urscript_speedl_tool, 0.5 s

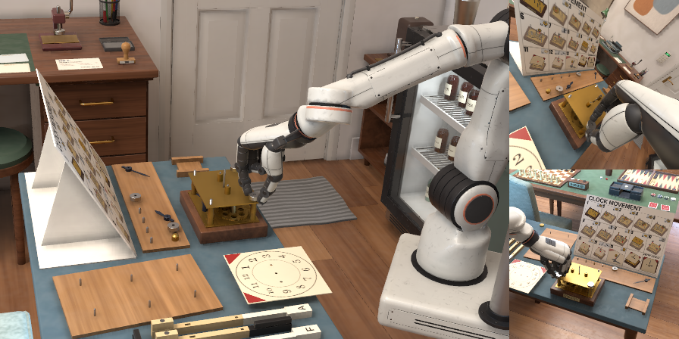R 54 811 1511, -6 100 6, -70 -9 70, 6, tips 19 47 176, 22 86 177, 9 64 89, -15 61 80, -31 59 73. Base. Camera 913, 3 45 89, 100 -7 0

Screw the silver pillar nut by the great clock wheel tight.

speedl(in_tool([0.001, 0.000, 0.000, 0.00, -0.02, 0.19]), a=5)
rq_move(255)
set_thumb([0.003, 0.000, 0.000])
set_index([0.000, 0.000, 0.000])
set_middle([0.000, 0.000, 0.000])
set_ring([0.000, 0.000, 0.000])
set_little([0.000, 0.000, 0.000])
set_base([0.000, 0.000, 0.000])
